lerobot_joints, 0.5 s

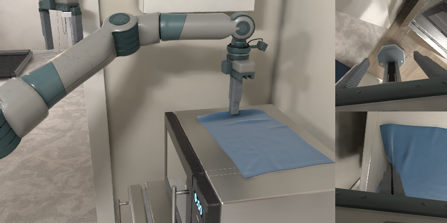R joints 112 1 102 59 65 91 162, 681 -549 30, 0 0 -100, -64 -77 0, 2. L joints 132 8 -86 90 -49 98 -93, 439 -67 207, 0 0 -100, 0 -100 0, 128. Torso joints 741. Camera -246 -932 442, 76 52 -39, 57 -82 0
{"right_j1.pos": 112.0, "right_j2.pos": 0.9, "right_j3.pos": 101.8, "right_j4.pos": 59.1, "right_j5.pos": 65.4, "right_j6.pos": 91.1, "right_j7.pos": 162.0, "right_grip.pos": 1, "left_j1.pos": 131.5, "left_j2.pos": 7.5, "left_j3.pos": -86.3, "left_j4.pos": 90.2, "left_j5.pos": -48.5, "left_j6.pos": 97.6, "left_j7.pos": -93.0, "left_grip.pos": 100, "t1.pos": 741.3}

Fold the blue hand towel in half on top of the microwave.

{"right_j1.pos": 120.2, "right_j2.pos": 10.9, "right_j3.pos": 99.3, "right_j4.pos": 55.5, "right_j5.pos": 63.8, "right_j6.pos": 97.8, "right_j7.pos": 155.3, "right_grip.pos": 0, "left_j1.pos": 131.5, "left_j2.pos": 7.6, "left_j3.pos": -86.3, "left_j4.pos": 90.3, "left_j5.pos": -48.5, "left_j6.pos": 97.6, "left_j7.pos": -93.0, "left_grip.pos": 100, "t1.pos": 741.4}
